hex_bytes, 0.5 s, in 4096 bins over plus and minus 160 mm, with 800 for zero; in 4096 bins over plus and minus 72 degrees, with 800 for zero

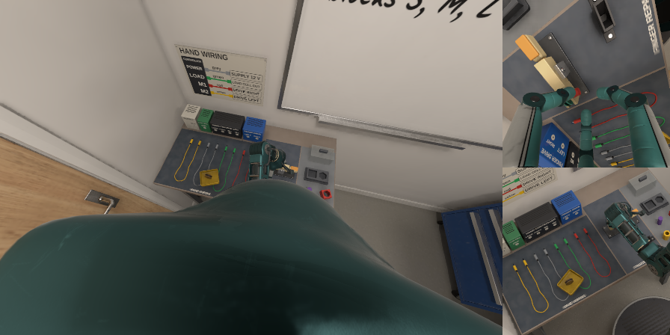R 103 767 349, 1 100 5, -96 2 -27, 39, tips 0 -28 153, 24 14 152, -24 14 152. Camera 883, 0 91 42, 100 0 0

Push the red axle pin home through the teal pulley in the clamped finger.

84781E62880080080075E80075880189585280076B852800
